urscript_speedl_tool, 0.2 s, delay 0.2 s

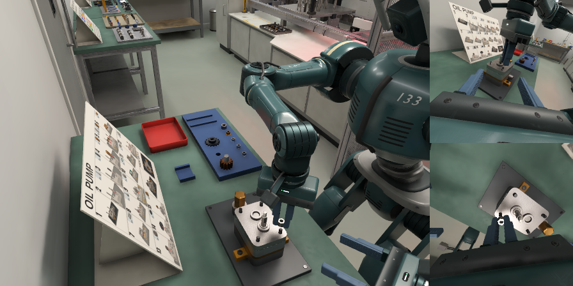R 135 505 428, 0 100 -1, -93 0 37, 12. L 222 493 333, -75 13 65, 66 1 75, 75. Base. Camera 631, -1 57 82, 100 2 0

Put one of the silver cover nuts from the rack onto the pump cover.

speedl(in_tool([0.000, 0.000, 0.000, 0.00, 0.00, 0.00]), a=5) # right
rq_move(240) # right
speedl(in_tool([0.000, 0.000, 0.000, 0.00, 0.00, 0.00]), a=5) # left
rq_move(81) # left
set_base([0.000, 0.000, 0.00])
